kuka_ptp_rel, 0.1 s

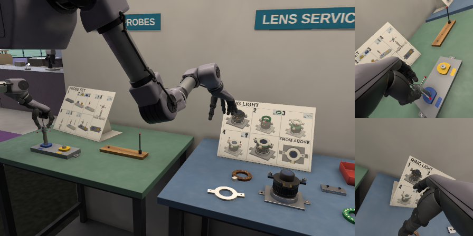R joints 18 18 88 4 -68 25, 584 -428 1120, 7 3 -100, 91 -41 5, 96, tips 15 -12 123, 26 105 124, 5 106 125, -16 106 122, -40 102 103. L joints -17 39 105 51 -51 -23, 389 410 1013, -2 0 -100, -89 45 2, 22, tips 15 -29 124, 22 -65 125, 5 -67 125, -11 -41 60, -27 -39 54. Torso joints 716. Base. Camera -449 -623 1399, 90 34 -28, 36 -93 2

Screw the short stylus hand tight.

R: PTP_REL {A1 0.07, A2 -0.05, A3 -0.07, A4 -0.03, A5 0.02, A6 -0.01}
L: PTP_REL {A1 0.12, A2 -4.25, A3 0.51, A4 -11.76, A5 -1.83, A6 13.19}
L: GRIP(23.3)
L: SET_ring({ring_x 0.2, ring_y -0.2, ring_z 1.0})
L: SET_little({little_x -0.3, little_y 0.4, little_z 1.1})
